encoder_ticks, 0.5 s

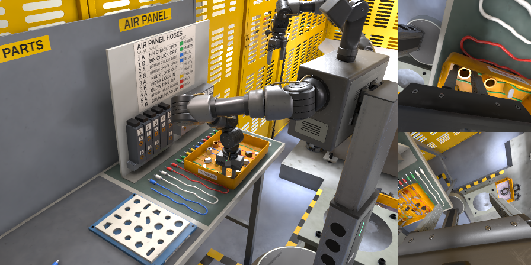R joints 129 36 -133 86 -75 32 132, 565 -386 366, 0 0 -100, 0 -100 0, 110. L joints 79 36 -122 128 -63 -30 107, 329 253 30, 0 0 -100, 94 34 0, 29. Torso joints 855. Base. Camera -390 1188 936, 60 -62 -50, -71 -70 2
3517,2455,534,3024,1196,2412,3553,110,2946,2461,661,3503,1327,1707,3260,29,855,0,0,2048

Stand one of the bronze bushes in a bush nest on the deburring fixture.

3518,2456,535,3026,1196,2411,3555,110,3074,2512,684,3624,1260,1800,3337,0,855,0,0,2048
